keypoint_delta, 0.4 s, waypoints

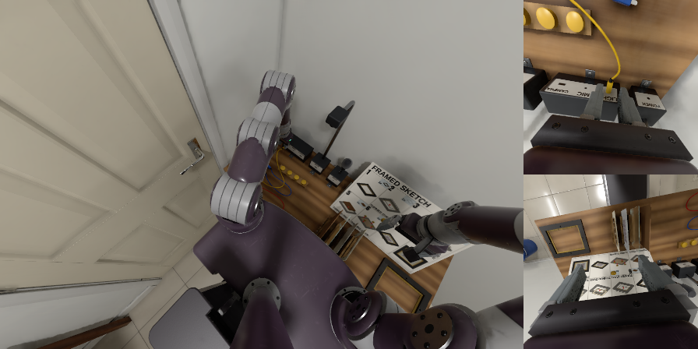R 403 595 81, 0 100 0, -74 0 67, 94. L 116 840 597, 14 98 16, -73 0 69, 28. Base. Camera 928, 0 90 44, 100 0 0

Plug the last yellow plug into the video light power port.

R500500500500500500500500500 L465488472472499493492499528 B500500500
